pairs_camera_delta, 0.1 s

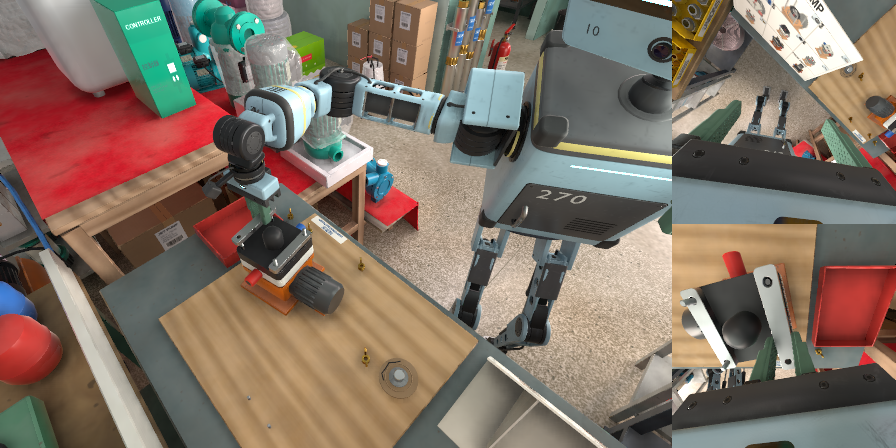R -171 -19 799, 3 67 74, -83 -39 39, 21. L 424 8 369, 3 67 74, -96 -19 21, 110. Base. Camera 772, -3 -67 -74

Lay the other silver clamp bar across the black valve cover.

R: position x=+0 y=+3 z=+4 rotation rx=+0.0 ry=+0.2 rz=+0.2 grip=-21 | L: position x=+0 y=+0 z=+0 | base forward=+0 left=+0 turn_left=+0.0
